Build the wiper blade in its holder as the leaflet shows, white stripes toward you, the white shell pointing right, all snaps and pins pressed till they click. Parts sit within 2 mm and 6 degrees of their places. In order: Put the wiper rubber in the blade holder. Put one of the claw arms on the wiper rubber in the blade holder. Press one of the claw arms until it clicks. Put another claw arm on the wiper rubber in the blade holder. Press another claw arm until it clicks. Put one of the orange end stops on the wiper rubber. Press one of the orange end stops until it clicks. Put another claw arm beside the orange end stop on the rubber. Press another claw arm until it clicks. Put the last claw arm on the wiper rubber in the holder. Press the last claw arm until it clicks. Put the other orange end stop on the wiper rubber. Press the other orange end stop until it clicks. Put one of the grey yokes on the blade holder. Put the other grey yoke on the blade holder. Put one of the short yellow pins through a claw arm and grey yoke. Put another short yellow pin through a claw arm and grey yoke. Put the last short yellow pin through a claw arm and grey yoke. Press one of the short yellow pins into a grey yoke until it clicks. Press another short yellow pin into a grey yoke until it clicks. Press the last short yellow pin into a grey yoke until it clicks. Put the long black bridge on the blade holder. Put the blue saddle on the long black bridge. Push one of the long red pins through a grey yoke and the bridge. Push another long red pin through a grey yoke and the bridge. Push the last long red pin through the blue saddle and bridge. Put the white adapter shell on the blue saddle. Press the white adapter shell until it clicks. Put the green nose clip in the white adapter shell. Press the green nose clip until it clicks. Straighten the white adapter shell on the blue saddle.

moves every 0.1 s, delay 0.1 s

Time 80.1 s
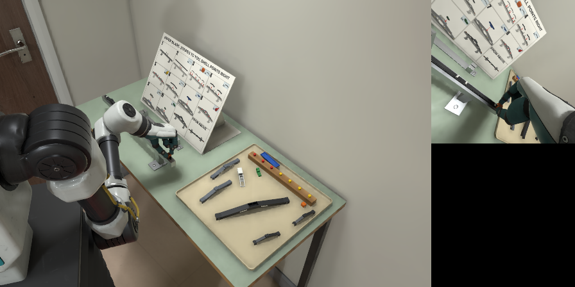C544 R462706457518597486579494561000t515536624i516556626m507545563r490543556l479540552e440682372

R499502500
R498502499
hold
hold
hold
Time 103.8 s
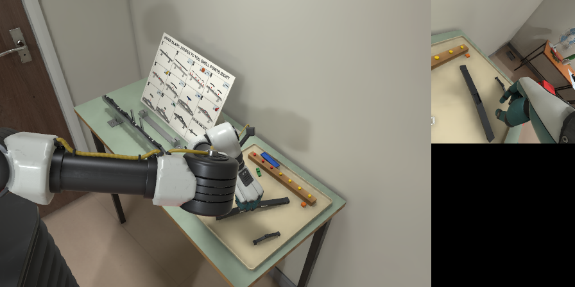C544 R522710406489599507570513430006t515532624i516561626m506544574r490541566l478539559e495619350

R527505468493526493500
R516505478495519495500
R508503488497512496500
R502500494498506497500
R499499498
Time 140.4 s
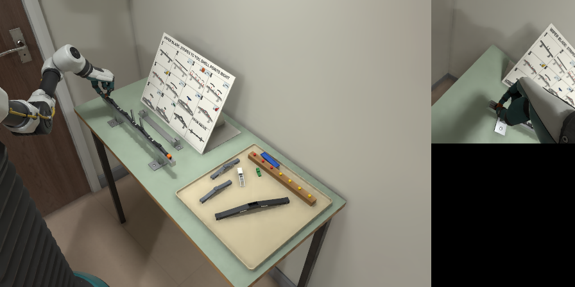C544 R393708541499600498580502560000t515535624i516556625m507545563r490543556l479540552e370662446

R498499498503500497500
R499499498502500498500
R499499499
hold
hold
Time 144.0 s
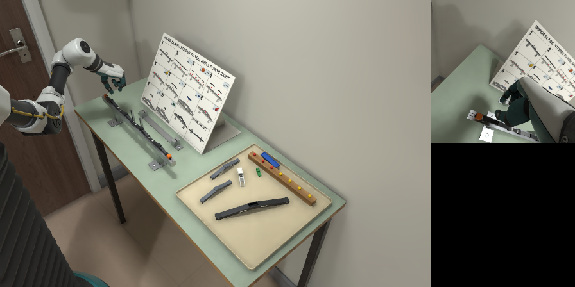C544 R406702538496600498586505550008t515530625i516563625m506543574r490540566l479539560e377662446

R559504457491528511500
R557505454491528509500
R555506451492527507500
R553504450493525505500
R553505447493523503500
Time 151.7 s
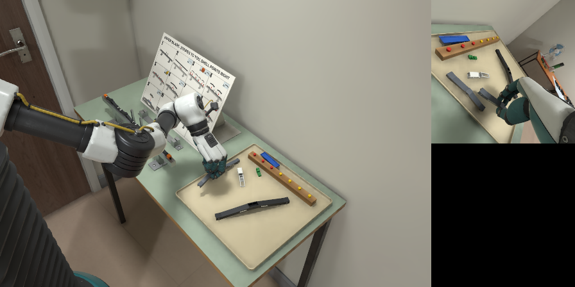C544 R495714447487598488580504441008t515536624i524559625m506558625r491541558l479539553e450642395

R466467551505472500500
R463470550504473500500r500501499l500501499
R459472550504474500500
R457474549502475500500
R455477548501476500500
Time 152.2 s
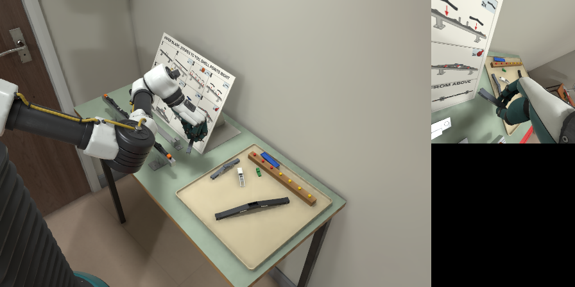C544 R479698472492599490599507484008t515536624i524559625m506558625r490542556l478541551e448644399

R452480548500476500500
R449483546499477501500
R447485545497478501500
R445488543496479502500
R443492541495480502500
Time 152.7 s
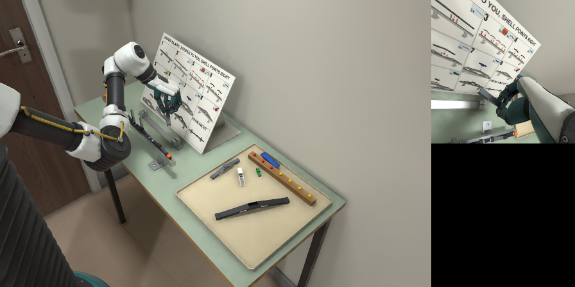C544 R456689494495599487597508523008t515536624i524559625m506558625r490542556l478541551e426663418

R442496538494481503500
R441500536494481504500
R440505533494482505500
R442511529494483505500
R449517524495487505500
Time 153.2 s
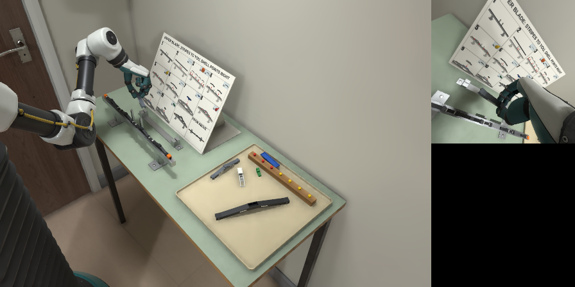C544 R429688513495597475584517552008t515536624i524559625m506558625r490542556l478541551e398665438

R460521517496491504500
R473521510497495502500
R485516504
R493509501
hold
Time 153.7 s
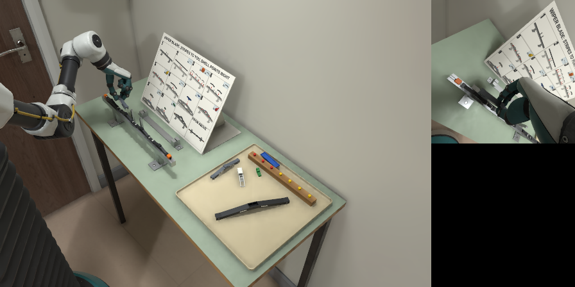C544 R411698521494594468574526562008t515536624i524559625m506558625r490542556l478541551e385664444

hold
hold
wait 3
R500498498
hold
Rt500512496r500501499l500501500
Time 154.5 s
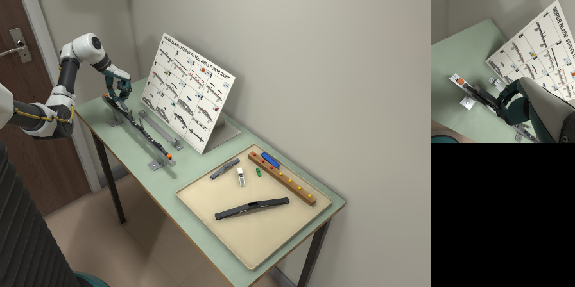C544 R411699521494595468574525562008t515536624i524559625m506558625r490542556l478541551e384664444

hold
hold
Rl501499501
hold
hold
Rl501499501
hold
Rl501499501
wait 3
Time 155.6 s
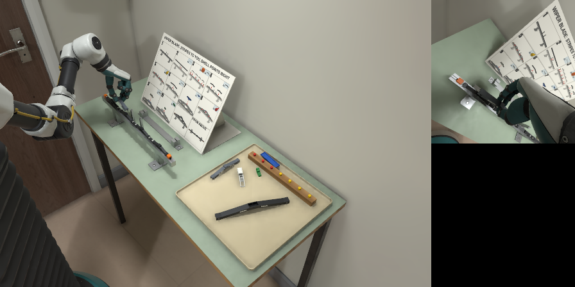C544 R411699521494595468574525562008t514536624i524559625m506559625r490543556l479540552e384664444

R500501499
R500503499
R500505498500499500500
R499505498
R499505498
R499504499
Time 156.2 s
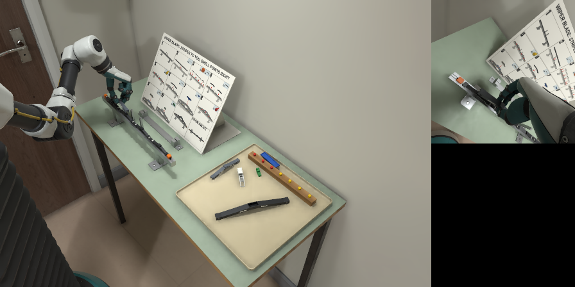C544 R411701521495595468574525562008t514536624i524559625m506559625r490543556l479540552e385665443

R498502498
R496500496
R495498495
R494498495501500499500
R494498495505500494500
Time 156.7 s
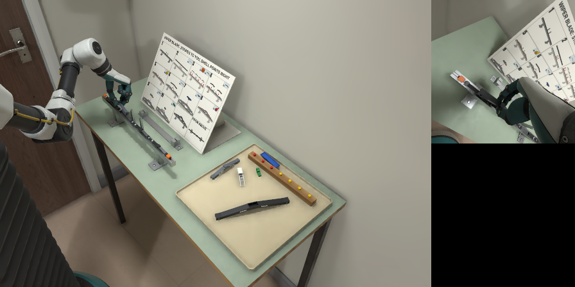C544 R410703520495595468574525562008t514536624i524559625m506559626r490543556l479540552e384665442

R493499495509500489500
R493500494512500485500
R494500495512500485500
R496501497509500490500
R499502499
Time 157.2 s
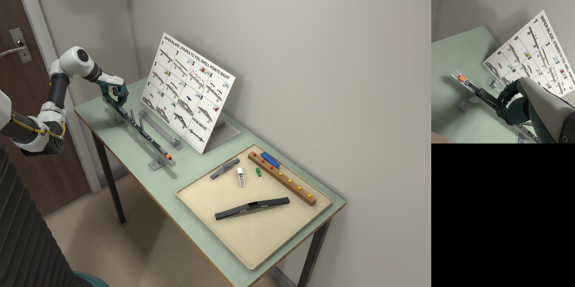C544 R409703519511598482577503564008t514536624i524559625m506559625r490543556l479540552e378672434

R502503501500500500500
R503503502499500501500
R503501501
hold
R499499499
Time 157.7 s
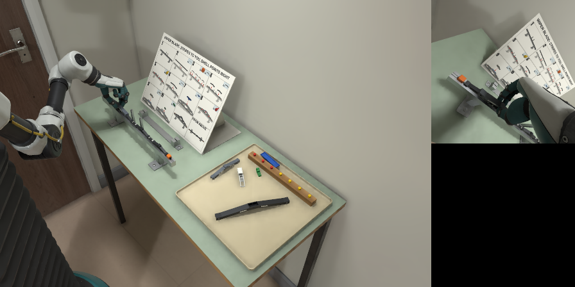C544 R409704520514598484577499564008t514536624i523559625m506559625r490543556l479540552e378672433

R498499500
hold
R499499499
hold
hold
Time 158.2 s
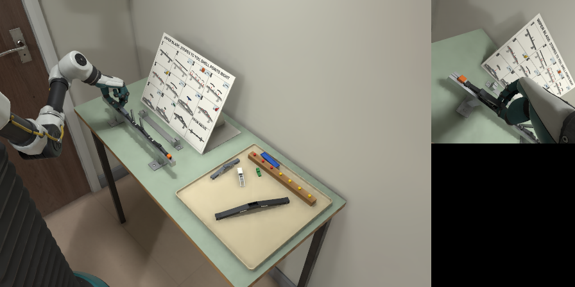C544 R409704520514598484577499564008t514536624i523559625m506559625r490543556l479540552e378672433

Rt501509497i499496499m500495498l500499501
Rt500503499i500499499m500498499l500500501
Rt500499500i500501500m500501500l500501500
Rt500497500i500503500m500503500l500501500
Rt500495500i500505500m500505500
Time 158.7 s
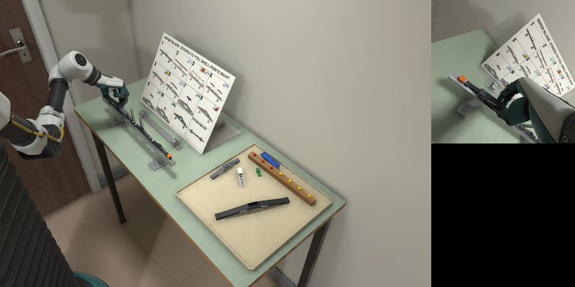C544 R409705520514598484577499564010t514535624i524559625m506559625r490543556l478540553e378672433

Rt501494500i500506500m500506500r500498504l501499502
Ri500504500l501499504
Rm500502500r500498507l500499503
Rl500500502
R499497499r500500504l500500502
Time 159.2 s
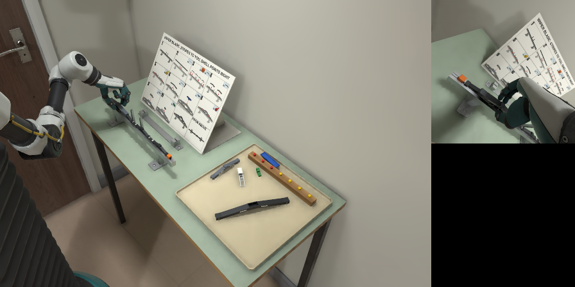C544 R409705520514598484577499564023t515528624i523566625m506566626r490541560l479539556e378672433

R499495499r500500502
R500491499499499501500r500500502l501500502
R502485498498497501500r500500502
R508480495496493503500l500500502
R515479492493488506500l500500501
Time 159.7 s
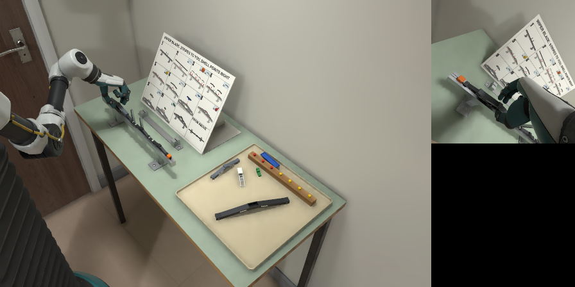C544 R410702520513598483576501566023t515528624i523566625m506566625r490540565l479539559e379672433

R526481487490482509500
R534486484489478510500
R540493482488476510500
R541497481489476510500
R540499482489476510500
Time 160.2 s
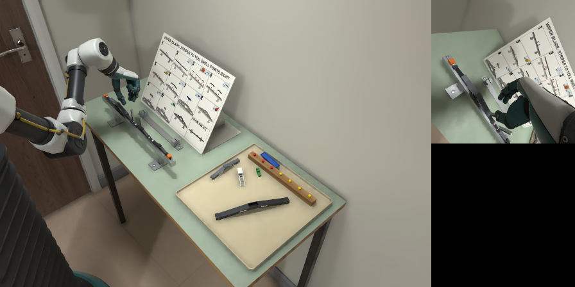C544 R423696513507595471552521583023t515528624i523566625m506566625r490541566l479539560e398670432

R536500484490478509500
R527500488493483506500
R517500492496489504500
R507499496498494502500
hold
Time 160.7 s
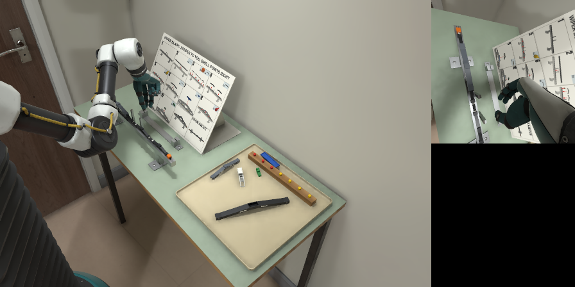C544 R439696506507591460519538590023t515528624i523566625m506566625r490541566l479539560e418663428

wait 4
R499499499
hold
R499499499
hold
hold
B499499500
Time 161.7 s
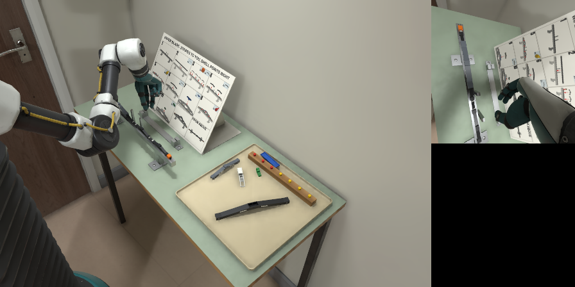C544 R439696506507591459517539590023t515528624i523566625m506566625r490541566l479539560e419662428

B497494500
B493487500
B489480500
B485474500
B482470501
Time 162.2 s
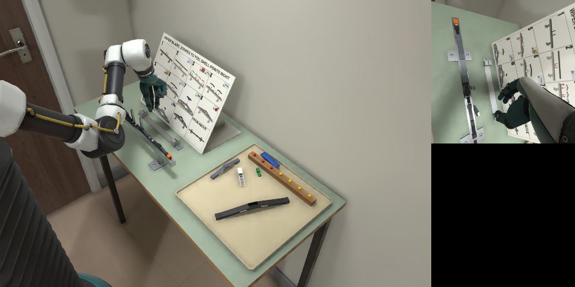C544 R445696504507591459517539590023t515528624i523566625m506566625r490541566l479539560e424662426

B480467501
B480465500
B480465500
B480466500
B482468500
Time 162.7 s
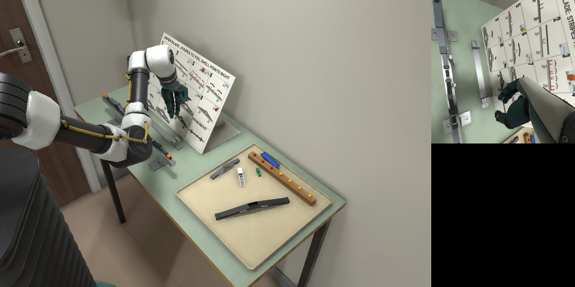C544 R465696495507591459517539590023t515528624i523566625m506566625r490541566l479539560e442662417

B484472500
B487477501
B490483501
B494489500
hold
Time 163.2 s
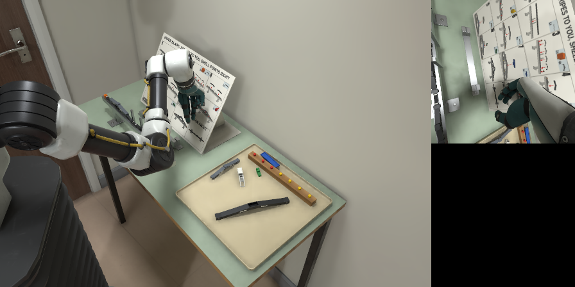C544 R478696489507591459517539590023t515528624i523566625m506566625r490541566l479539560e456662411

hold
hold
hold
hold
hold
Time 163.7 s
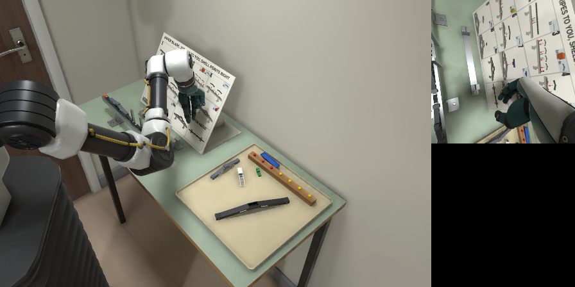C544 R478696489507591459517539590023t515528624i523566625m506566625r490541566l479539560e458662411

hold
hold
hold
R501499496499498501500
R505500493498496503500
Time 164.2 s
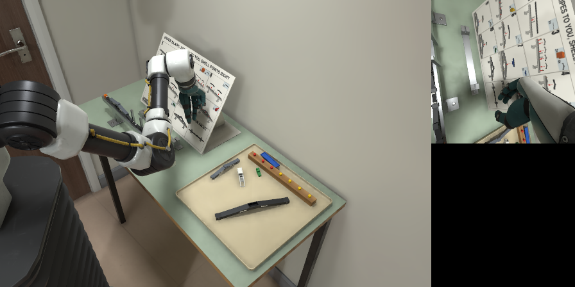C544 R478696489507591459517539590023t515528624i523566625m506566625r490541566l479539560e458662411

R511501486497489507500
R516503480496483511500
R520505474496477514500
R521505471498475516500
R522506469501475517500
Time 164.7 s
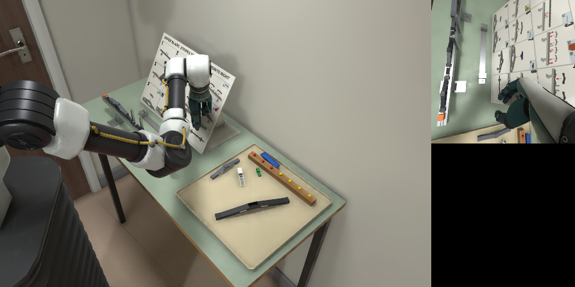C544 R485699480504589455487545588023t515528624i523566625m506566625r490541566l479539560e469657405

R522506469505476517500
R524508469509478515500
R526509470513480513500
R527511473517483509500
R527513476520486506500
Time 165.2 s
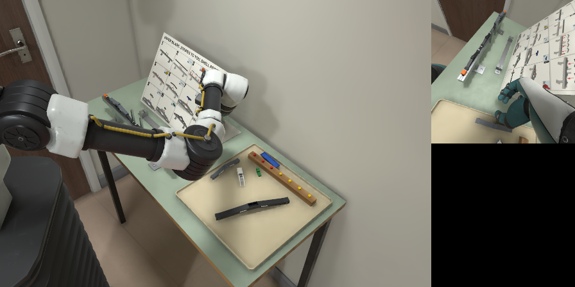C544 R496704466497594467445526580023t515528624i523566625m506566625r490541566l479539560e487641391

R525516481522490502500
R522517485521493499500
R515515490516496497500
R507509495510498498500
R502504498505499499500
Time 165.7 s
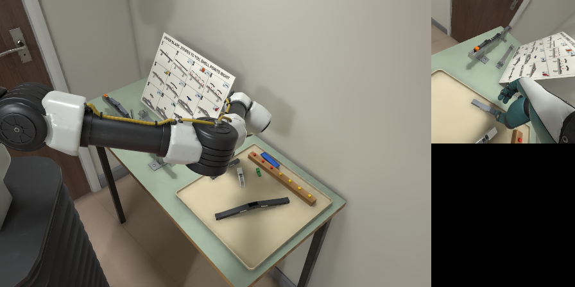C544 R507712460499600497434502575023t515528624i523566625m506566625r490541566l479539560e495627381

hold
hold
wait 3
R497497499
hold
hold
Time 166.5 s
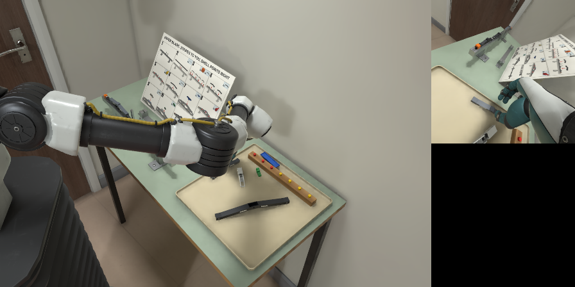C544 R508713460500600500434500575023t515528624i523566625m506566625r490541566l479539560e495626380

hold
R499503500m500499500
R499508500t501510498i500496499m500495498r500500499l500500499
R499515499t500503500i500497500m500497500r500499500l501500500
R498518499t501514496i499494498m500493497r500500499l500500499
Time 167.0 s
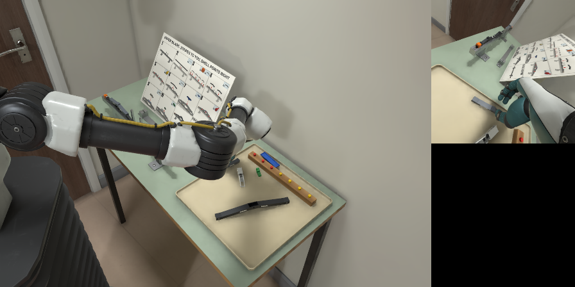C544 R507715460500600500434500575016t515532623i523564625m506563624r490540566l479539559e495629380

R498517499t500497501i500500501m500501501r500500501l500500501
R498513500t501508498i500497499m500496499r500500499l500500499
R499510500t499493502i501502501m500503502r500500501l500500501
R498509499
R499507499
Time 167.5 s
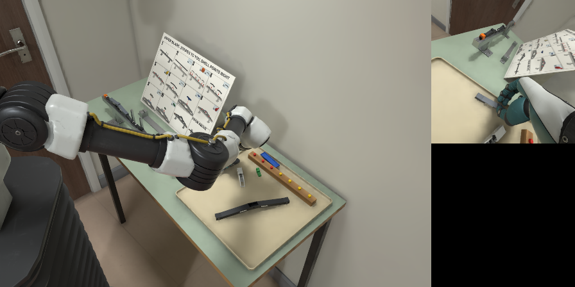C544 R508723460500600500434500575011t515535623i524561625m506561625r490540566l478539559e490638382

R498505499t500497501
R499502500
hold
hold
hold
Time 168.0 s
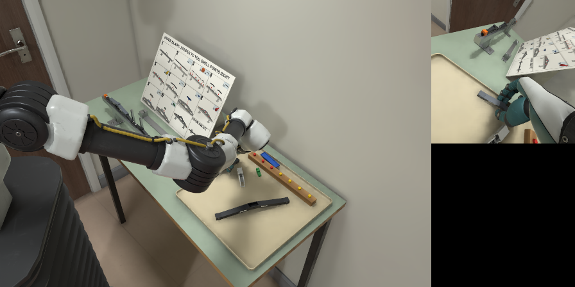C544 R508726460500600500434500575017t515530625i524563625m506563626r490540566l478539560e489641383

Rt500506500i500496500m500494500
hold
Rt500506500i500495500m500494500
Rt500501499i500495500m500499499
Rt500505498i499499499m500497498
Rt501510497i499498499m499495498r500500498l501501498
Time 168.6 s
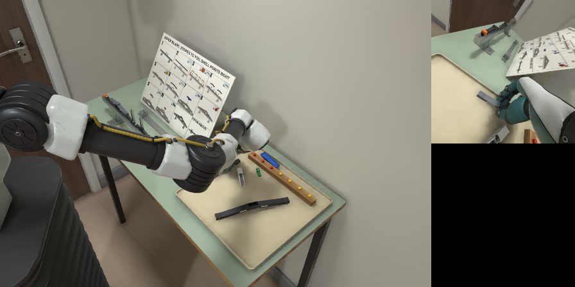C544 R507725460500600500434500575010t515533625i524558626m507558626r490540566l478539560e489641383

Rt502515495i499497498m499493497r500500497
Rt501515495i499494498l501500497
Rt501514496m500493497r500500497l501500497
R498496500t501513496r500500497
R498495500r500500497l500500498
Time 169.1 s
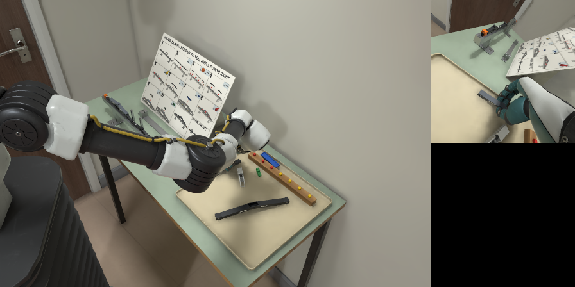C544 R508725460500600500434500575008t515536624i524559625m506558626r490540563l479539556e489641383

R499490499r500500497l500500498
R499486499499500500500
R495480501497501500500t500513496r500500497l500501498
R489476504493502501500
R479473508486504503500
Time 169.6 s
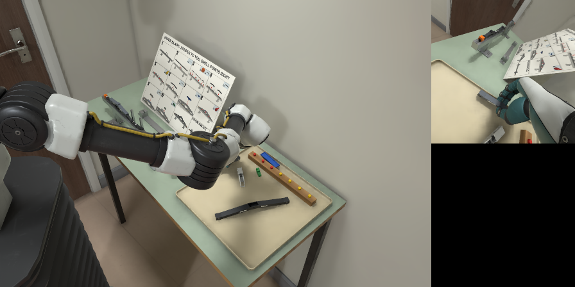C544 R507720460499600498434501575008t515536624i524559625m507558626r491540558l479540553e491637381

R469471512480507503500r499501499l500501498
R460473515476511500500
R455475516476515497500
R451477517479520493500r500501499
R450479517483524490500
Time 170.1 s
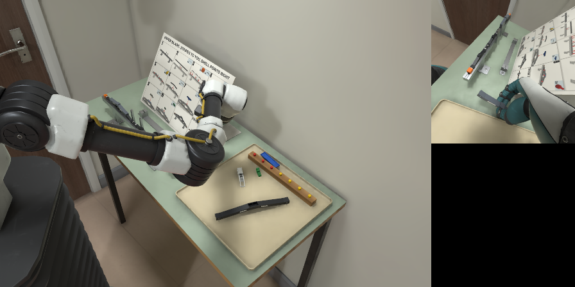C544 R490708465495593465448528580008t515535624i524559625m507558626r490541557l478541551e488641387

R450481516488528488500
R452483514492530487500t501513496r500502499
R455485513496532487500
R458486512499534487500
R462489510502535488500
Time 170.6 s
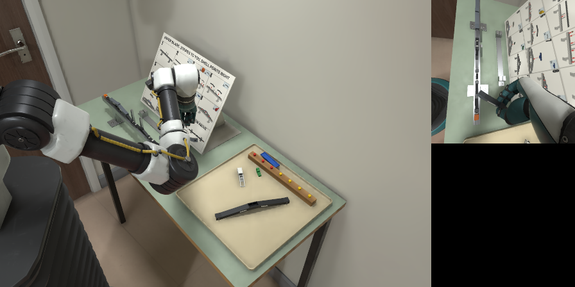C544 R467700472492588453497547588008t515535624i524559625m507558626r490543556l478541551e473658394

R465491509504534489500
R468494508507534491500
R471496506508534493500
R475500504509533494500
R479503503508529495500
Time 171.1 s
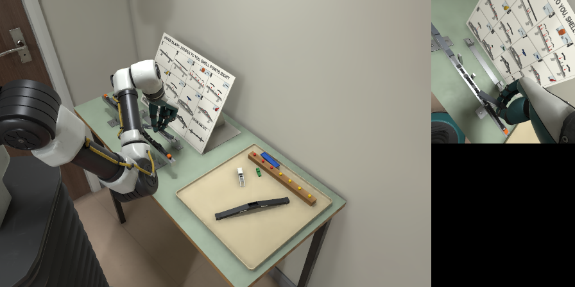C544 R451697477482594470554535577008t515535624i524559625m507558626r490543556l478541551e448673399

R486505501506521496500
R492504500504514498500
R497502500
R498500500501502500500
hold
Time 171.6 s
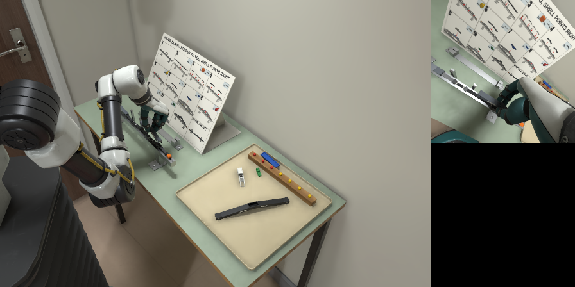C544 R446699478479596483574527561008t515535624i524559625m507558626r490543556l478541551e434678398

hold
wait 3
R500499500
hold
hold
hold
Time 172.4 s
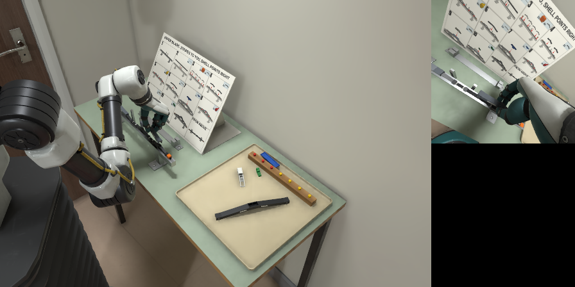C544 R446699479480596483574527562008t515535624i524559625m507558626r490543556l479541552e434678398

Rl501499502
hold
hold
Rl501499501
hold
Rl501499501
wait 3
R499501499501499499500
R499503499502498498500
R499505499502497498500
R498505500502497498500
R498505499
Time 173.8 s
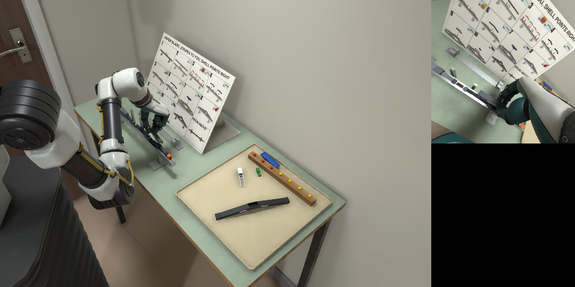C544 R446700479482597484573524564008t515535624i524559625m507558626r490543556l479539553e433679396

R498504499
R497502498
R496500497
R495499496
R495499496501500499500
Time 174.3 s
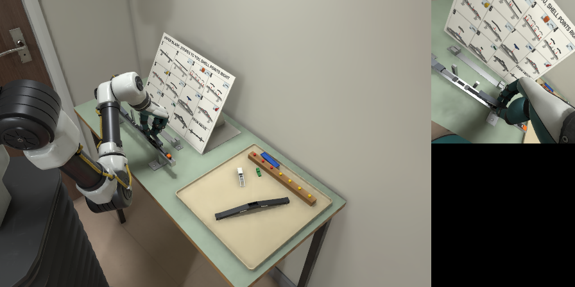C544 R445703478483597485572523565008t515535624i524559625m507558626r490543556l479539553e432679395

R494499496505500494500
R494499495510500489500
R493500495513500485500
R494500495512500485500
R496501497508500489500
